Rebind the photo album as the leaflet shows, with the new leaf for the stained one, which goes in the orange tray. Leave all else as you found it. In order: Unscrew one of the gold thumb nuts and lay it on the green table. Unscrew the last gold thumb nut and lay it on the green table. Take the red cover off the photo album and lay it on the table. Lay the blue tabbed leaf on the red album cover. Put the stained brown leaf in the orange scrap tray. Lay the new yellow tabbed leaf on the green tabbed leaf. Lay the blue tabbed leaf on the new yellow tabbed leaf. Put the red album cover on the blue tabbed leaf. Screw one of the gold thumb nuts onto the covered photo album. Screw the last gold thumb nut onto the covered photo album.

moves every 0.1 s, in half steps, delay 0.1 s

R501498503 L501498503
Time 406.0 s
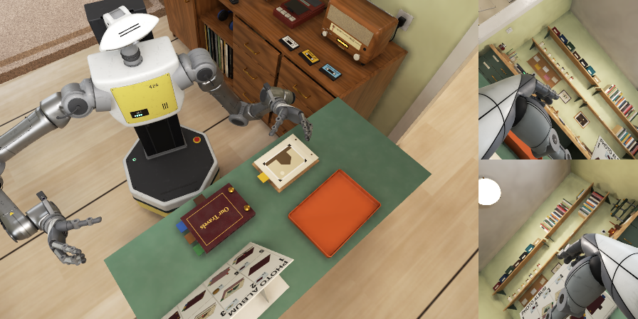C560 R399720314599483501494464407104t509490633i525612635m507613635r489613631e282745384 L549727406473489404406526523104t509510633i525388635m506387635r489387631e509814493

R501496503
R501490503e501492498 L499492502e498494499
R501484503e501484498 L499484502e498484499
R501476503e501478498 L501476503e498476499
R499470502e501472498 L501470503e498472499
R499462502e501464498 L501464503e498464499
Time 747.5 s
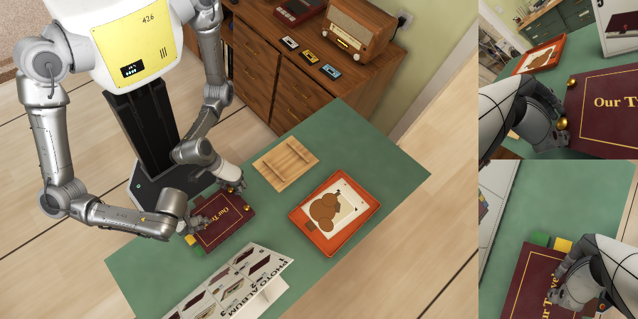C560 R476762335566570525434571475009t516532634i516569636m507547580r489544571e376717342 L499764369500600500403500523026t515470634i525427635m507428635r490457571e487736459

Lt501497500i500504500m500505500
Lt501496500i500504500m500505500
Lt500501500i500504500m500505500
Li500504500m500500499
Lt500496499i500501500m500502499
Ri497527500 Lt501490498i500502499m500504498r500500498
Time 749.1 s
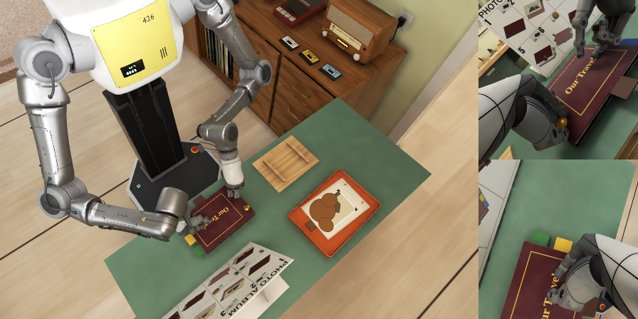C560 R476762335566571525434571475010t516532634i516570635m507547580r489544571e376717342 L499764369502600500479500598014t516465634i526434635m507436635r490456562e522726474

L497500501499612504500t500488496
L496500502501610506500t500488496r499498499
L496498502502606504500t500488496
L502498501502602504500t500488496
L503500502502600504500t501486496e536374377
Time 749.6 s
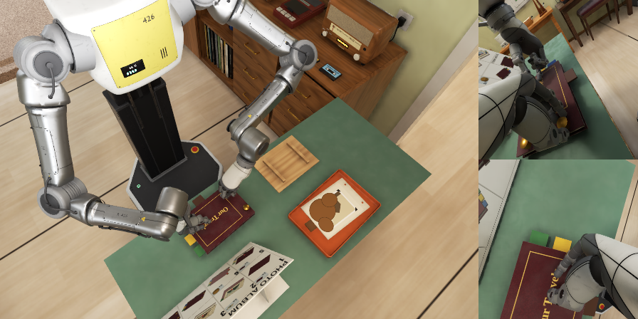C560 R476762335566571525434571475010t516532634i517570636m508547581r489544571e376717342 L498764369502600500567499574016t516467634i526434635m507435635r489454560e556693461

Ri495525501 L504500501502598501500t501488497
Ri496521501 L501500503503598502500t501488497
Ri495521501 L499500504504604501500t501489497i499507498
Ri496518501 L499504504503608499500t501490497
Ri499506501 L499508502503610499500t500496499
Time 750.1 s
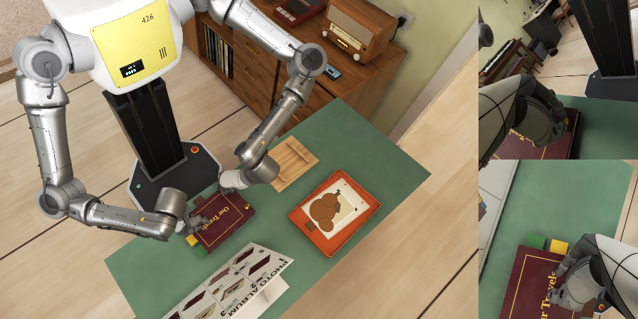C560 R475762335566571525434570475011t516532634i516573636m508546580r489544571e376717342 L499763369501600499598499478003t518456631i526436634m507438634r489453560e557674433

Ri499502501 L500510500503610499500t499497500e436498405
Ri500500501 L500508500503610499500t499497500e435492411
Ri500501501 L499506502503610499500t499497500e436494424
L499506504502610501500t499497499i499504499m500501500
Ri499504501 L499506504502606501500t499497499m500501500
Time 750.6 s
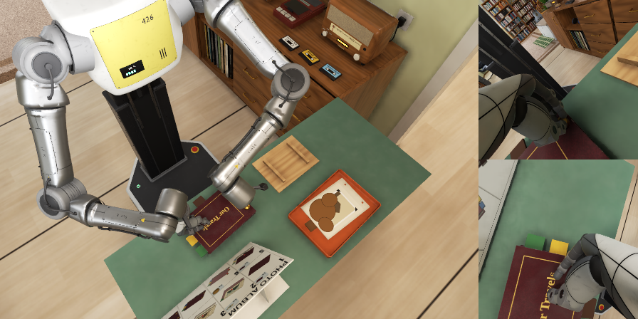C560 R475763335566571525433570475008t516532634i517565635m507546580r489544571e376717342 L499763368500600499531499405000t518454631i526436634m507443633r489453560e542672410

L501506506503570499500t499499500i499504500e467494467
L501506506t499498500
Lt499498500
Lt499497499i499504499
L501500503500500500500t499496499i499505499m500500501
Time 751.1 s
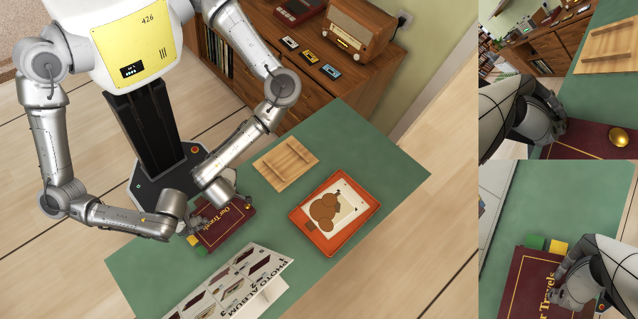C560 R475763335566571525434570475007t516532634i517565634m507547580r489544571e376717342 L499763368501600499491499400000t518454631i525437634m506445632r489453560e536670404

Lt499497499
Lt499497499
Lt499497499m500499500
Lt499497499
Lt499502501i500501500m501495501r500501501
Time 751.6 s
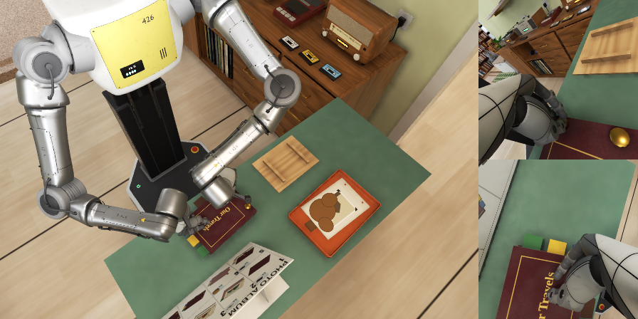C560 R475763335566571525434570475007t516532634i517565635m507547580r489544571e376717342 L499763368503600499491499400000t518452631i525438634m506447632r489453560e535670403

Lt497514503i500492501m501484503r501502505
Lt496524503i501484501m501479503r501503508
Lt496524503i500484501m500478503r500501506
Lm500480503r500501506
L502500501m500490501
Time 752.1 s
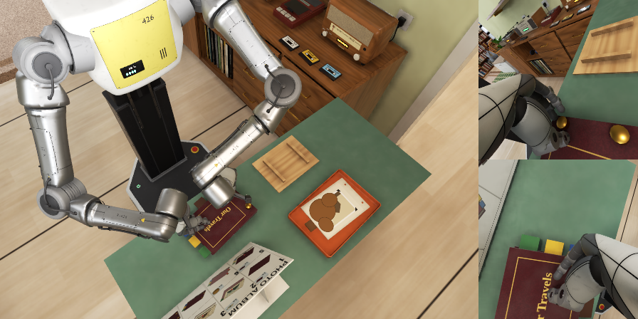C560 R475763335566571525434570475007t516532634i517565635m507547580r489544571e376717342 L499763368502600499491499400036t514476634i526421635m507425635r489456568e536670403

Lm500497500
hold
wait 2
L501494503
L499486504502500501500
L499470504
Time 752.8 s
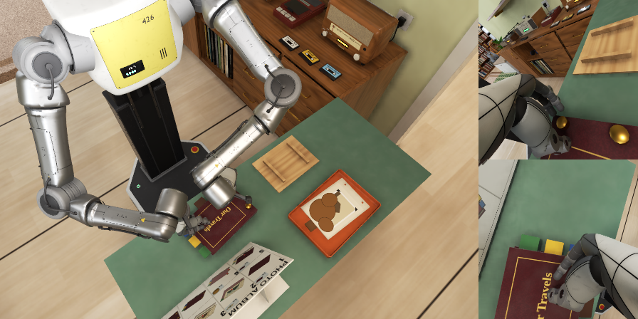C560 R475763335566571525434570475007t516532634i517565634m507547580r489544571e376717342 L499763368501600499491499400044t514479634i526419635m507419635r489457571e536669404

L501456503
L502456501
L501466503502500501500
L501482503
hold
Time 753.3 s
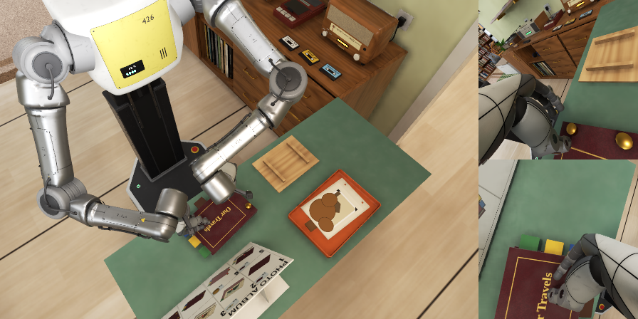C560 R475763335566571525434570475007t516532634i517565634m507547580r489544571e376717342 L498754369500600500490500400044t514479634i526419635m507419635r489457571e539664404

hold
hold
L501498503500458500500
L501498503500414500500e532510534
L503500502499398502500
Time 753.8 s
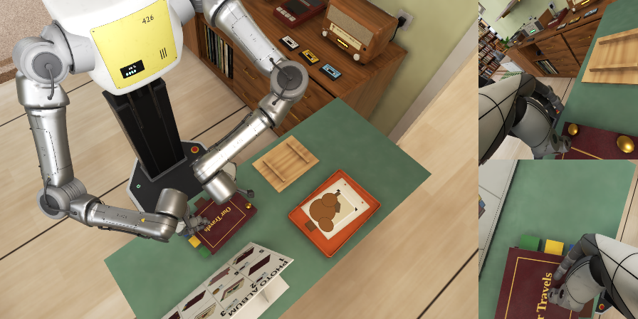C560 R475763335566571525434571475007t516532634i517565634m507547580r489544571e376717342 L498753369500600500503500400044t514479634i526419635m507419635r489457571e540664405

L503500502499396502500
R502498501 L501500503499396502500e551508567
R501490503 L501498503499398502500
R497478501 L501498503499398502500
R492466502499502497500 L501498503499398502500e549502584
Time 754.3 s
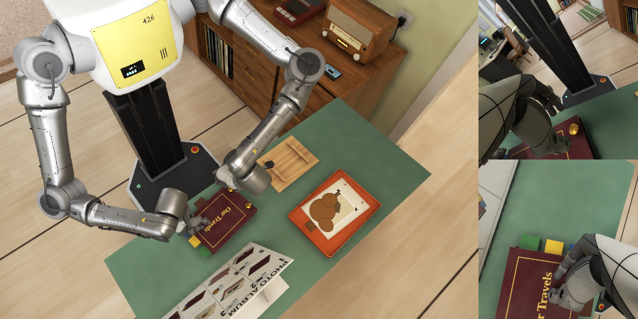C560 R475763335566571525433570475009t516532634i517568635m507547580r489544571e376717342 L499753369501600500584500446044t514479634i526419635m507419635r489457571e553666422

R476456503499504497500 L501498503497396501500
R456454501501506498500 L501500503497396501500
R435456499501508498500 L498498506497400501500e525528590
R421462499502510497500 L495496504496406502500e506582608
R412464498502512497500 L499496502494436505500
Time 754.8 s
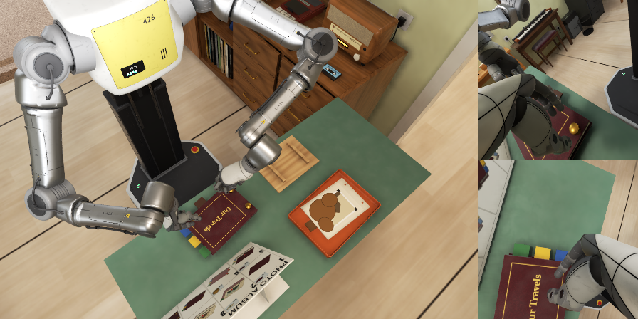C560 R466752334568570522434572478010t516532634i516570636m507547581r489544571e367715340 L499753369502600502592498538044t514479634i526419635m507419635r489457571e564668444

R409464498502512497500e415484517 L509496501492470504500e493548553
R415468497502510497500e419482522 L521496498491480503500e497530544
R423472498501510498500e429480519 L531496497489478505500e497522547
R444478500501508498500 L538492497488474506500
R466486501 L544490496485470507500
